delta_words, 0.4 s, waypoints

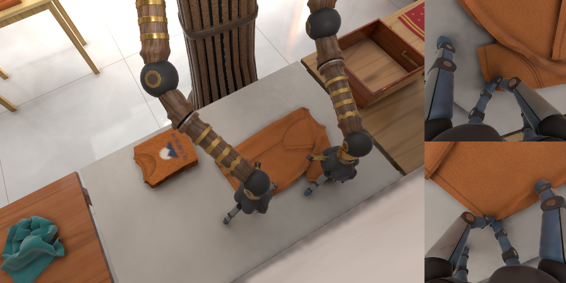R 75 1077 233, 0 100 0, 56 0 -83, 0, tips 0 -17 178, 116 0 177, 0 2 179, -120 0 175. L 390 1075 346, 0 100 -1, -62 1 79, 0, tips 0 8 180, 124 0 174, 0 -11 180, -116 0 176. Base. Camera 1855, -7 90 42, 100 7 0

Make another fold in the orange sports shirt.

R left 1 down 2 away 2 tipnear 1t500521487i499500500m500467475r504500502 L down 2 away 4 tipaway 0t500474482i507500495m500537473r500500500
